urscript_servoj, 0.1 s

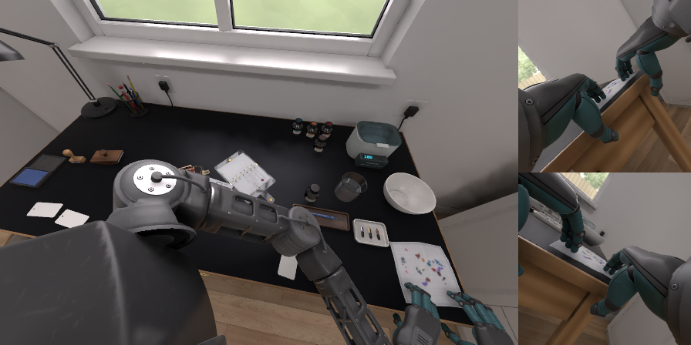R joints 49 45 -61 78 129 -30 -73, 653 -149 -13, 31 47 -83, 46 69 56, 76, tips 15 1 124, 21 92 125, 4 93 125, -12 93 121. L joints 57 -13 -89 68 -11 -111 102, 552 -103 -10, 48 30 -82, -70 -44 -57, 73, tips 15 -3 124, 21 -91 125, 4 -91 125, -12 -92 122. Torso joints 181. Base. Camera 181 67 582, 16 52 -84, 95 -30 0
servoj([0.8534, 0.7772, -1.0639, 1.3533, 2.2525, -0.5298, -1.2711]) # right
rq_move(52) # right
set_thumb([0.015, 0.001, 0.124]) # right
set_index([0.021, 0.092, 0.125]) # right
set_middle([0.004, 0.093, 0.125]) # right
set_ring([-0.012, 0.093, 0.121]) # right
servoj([0.9922, -0.2207, -1.5523, 1.1842, -0.2006, -1.9304, 1.7843]) # left
rq_move(61) # left
set_thumb([0.015, -0.003, 0.124]) # left
set_index([0.021, -0.091, 0.125]) # left
set_middle([0.004, -0.091, 0.125]) # left
set_ring([-0.012, -0.092, 0.122]) # left
set_torso([0.181])
set_base([0.000, 0.000, 0.0000])

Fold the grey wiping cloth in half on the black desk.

servoj([0.8557, 0.7770, -1.0678, 1.3525, 2.2495, -0.5292, -1.2669]) # right
rq_move(53) # right
set_middle([0.004, 0.092, 0.125]) # right
set_ring([-0.013, 0.094, 0.121]) # right
servoj([0.9896, -0.2222, -1.5535, 1.1790, -0.2020, -1.9273, 1.7866]) # left
set_base([0.000, 0.000, -0.0001])
